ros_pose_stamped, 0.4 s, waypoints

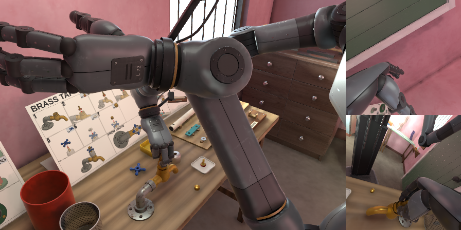R 548 -82 139, 1 1 -100, -57 82 0, 12, tips 18 34 123, 25 61 124, 6 63 124, -13 42 56. L 620 244 625, 93 -33 17, -33 -94 -2, 96, tips 17 13 122, 29 -106 123, 6 -107 125, -18 -107 121. Base. Camera 408 544 721, 14 -82 -55, -98 -18 0
right_pose: {position: {x: 0.5475, y: -0.0823, z: 0.1391}, orientation: {x: -0.301, y: 0.954, z: 0.004, w: 0.005}}
right_gripper: {position: 0.0117}
right_thumb: {thumb_x: 0.0177, thumb_y: 0.0336, thumb_z: 0.1231}
right_index: {index_x: 0.0248, index_y: 0.0607, index_z: 0.1241}
right_middle: {middle_x: 0.0056, middle_y: 0.0629, middle_z: 0.1243}
right_ring: {ring_x: -0.0135, ring_y: 0.0421, ring_z: 0.0563}
left_pose: {position: {x: 0.6204, y: 0.2445, z: 0.6248}, orientation: {x: 0.633, y: -0.115, z: 0.755, w: 0.122}}
left_gripper: {position: 0.0960}
left_thumb: {thumb_x: 0.0169, thumb_y: 0.0126, thumb_z: 0.1220}
left_index: {index_x: 0.0291, index_y: -0.1060, index_z: 0.1235}
left_middle: {middle_x: 0.0056, middle_y: -0.1069, middle_z: 0.1246}
left_ring: {ring_x: -0.0180, ring_y: -0.1070, ring_z: 0.1210}
base: {forward: 0.0000, left: 0.0000, turn_left: 0.000}

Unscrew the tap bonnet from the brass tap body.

right_pose: {position: {x: 0.5485, y: -0.0802, z: 0.1389}, orientation: {x: -0.559, y: 0.829, z: 0.001, w: 0.000}}
right_gripper: {position: 0.0137}
right_thumb: {thumb_x: 0.0179, thumb_y: 0.0318, thumb_z: 0.1231}
right_index: {index_x: 0.0247, index_y: 0.0616, index_z: 0.1241}
right_middle: {middle_x: 0.0056, middle_y: 0.0638, middle_z: 0.1242}
right_ring: {ring_x: -0.0135, ring_y: 0.0413, ring_z: 0.0562}
left_pose: {position: {x: 0.6211, y: 0.2454, z: 0.6243}, orientation: {x: 0.633, y: -0.115, z: 0.756, w: 0.123}}
base: {forward: 0.0001, left: 0.0000, turn_left: 0.000}
